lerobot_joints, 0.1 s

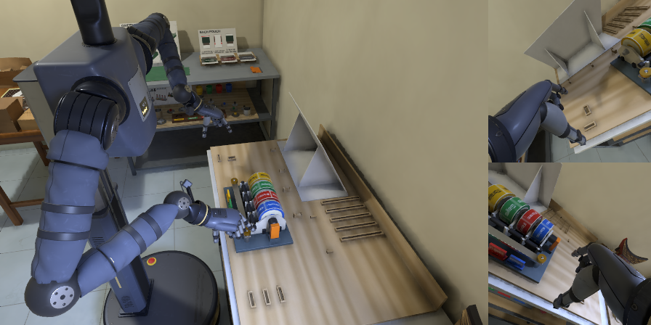R joints -19 45 -34 133 -17 -56 55, 355 -185 144, 22 2 -98, 97 12 22, 69, tips 15 -10 123, 15 104 124, 6 43 74, -10 40 66, -21 39 60. L joints -33 90 -31 140 -18 -57 107, 299 331 175, 9 2 -100, -99 -13 -9, 67, tips 15 9 124, 15 -103 124, 6 -44 75, -9 -40 66, -22 -39 60. Torso joints 846. Base. Camera 358 -786 891, 4 78 -62, 100 -5 -1
{"right_j1.pos": -18.5, "right_j2.pos": 44.7, "right_j3.pos": -33.5, "right_j4.pos": 132.8, "right_j5.pos": -16.5, "right_j6.pos": -55.8, "right_j7.pos": 55.4, "right_grip.pos": 72, "right_thumb_x.pos": 14.5, "right_thumb_y.pos": -10.3, "right_thumb_z.pos": 123.3, "right_index_x.pos": 14.8, "right_index_y.pos": 104.5, "right_index_z.pos": 124.1, "right_middle_x.pos": 6.3, "right_middle_y.pos": 43.5, "right_middle_z.pos": 74.0, "right_ring_x.pos": -9.7, "right_ring_y.pos": 40.2, "right_ring_z.pos": 65.9, "right_little_x.pos": -21.5, "right_little_y.pos": 39.0, "right_little_z.pos": 59.6, "left_j1.pos": -32.5, "left_j2.pos": 90.2, "left_j3.pos": -30.5, "left_j4.pos": 140.4, "left_j5.pos": -18.0, "left_j6.pos": -57.1, "left_j7.pos": 107.1, "left_grip.pos": 70, "left_thumb_x.pos": 14.6, "left_thumb_y.pos": 8.9, "left_thumb_z.pos": 124.0, "left_index_x.pos": 15.1, "left_index_y.pos": -103.0, "left_index_z.pos": 124.4, "left_middle_x.pos": 5.8, "left_middle_y.pos": -43.8, "left_middle_z.pos": 74.6, "left_ring_x.pos": -9.5, "left_ring_y.pos": -40.2, "left_ring_z.pos": 66.1, "left_little_x.pos": -21.6, "left_little_y.pos": -39.5, "left_little_z.pos": 59.6, "t1.pos": 846.4, "forward.pos": 0.0, "left.pos": 0.0, "turn_left.pos": 0.0}

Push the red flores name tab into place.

{"right_j1.pos": -21.2, "right_j2.pos": 53.6, "right_j3.pos": -28.0, "right_j4.pos": 133.2, "right_j5.pos": -11.9, "right_j6.pos": -50.9, "right_j7.pos": 59.6, "right_grip.pos": 74, "right_thumb_x.pos": 14.5, "right_thumb_y.pos": -12.0, "right_thumb_z.pos": 122.9, "right_index_x.pos": 14.9, "right_index_y.pos": 104.9, "right_index_z.pos": 124.1, "right_middle_x.pos": 6.2, "right_middle_y.pos": 43.5, "right_middle_z.pos": 73.4, "right_ring_x.pos": -9.6, "right_ring_y.pos": 40.2, "right_ring_z.pos": 65.9, "right_little_x.pos": -21.3, "right_little_y.pos": 39.0, "right_little_z.pos": 58.9, "left_j1.pos": -32.5, "left_j2.pos": 90.0, "left_j3.pos": -30.5, "left_j4.pos": 140.3, "left_j5.pos": -18.1, "left_j6.pos": -57.1, "left_j7.pos": 107.0, "left_grip.pos": 74, "left_thumb_x.pos": 14.7, "left_thumb_y.pos": 12.2, "left_thumb_z.pos": 122.9, "left_index_x.pos": 15.0, "left_index_y.pos": -106.2, "left_index_z.pos": 124.1, "left_middle_x.pos": 5.8, "left_middle_y.pos": -43.7, "left_middle_z.pos": 74.5, "left_ring_x.pos": -9.6, "left_ring_y.pos": -40.1, "left_ring_z.pos": 65.9, "left_little_x.pos": -21.4, "left_little_y.pos": -39.4, "left_little_z.pos": 59.6, "t1.pos": 847.4, "forward.pos": 0.0, "left.pos": 0.0, "turn_left.pos": 0.0}
